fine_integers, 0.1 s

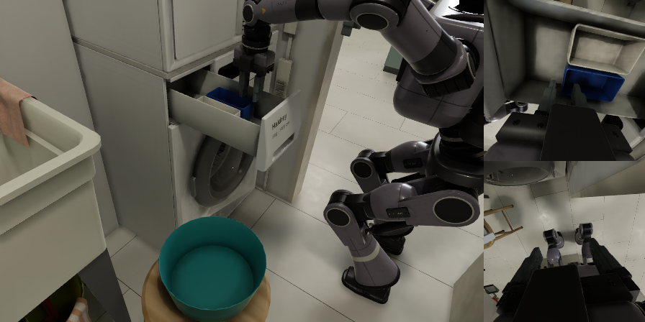R 341 0 938, 0 0 -100, 0 -100 0, 94. L 464 389 816, 0 0 -100, 100 0 0, 32. Camera 80 1076 1218, 38 -68 -63, -83 -55 8
34140,22,93779,-31411,7,-4,9400,46355,38885,81579,22180,22235,-1,3193

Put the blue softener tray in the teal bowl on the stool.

34144,20,93764,-31410,6,1,9400,46400,38909,81289,22178,22221,26,3193
